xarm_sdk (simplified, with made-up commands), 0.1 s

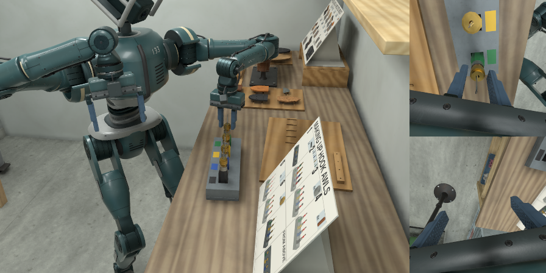R 428 -217 1115, 14 0 -99, 26 97 4, 110. L 344 203 941, 0 0 -100, -86 -51 0, 34. Base. Camera 1298 -543 1565, -72 49 -48, 57 82 -2
right.set_servo_cartesian([427.7, -217.3, 1114.9, 177.9, 7.9, 164.8])
right.set_gripper_position(850)
left.set_servo_cartesian([343.8, 202.8, 941.1, 180.0, 0.2, -59.5])
left.set_gripper_position(266)
base.move(0.0, 0.0, 0.0)

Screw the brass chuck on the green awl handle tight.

left.set_servo_cartesian([344.8, 202.5, 941.1, 180.0, 0.2, -44.6])
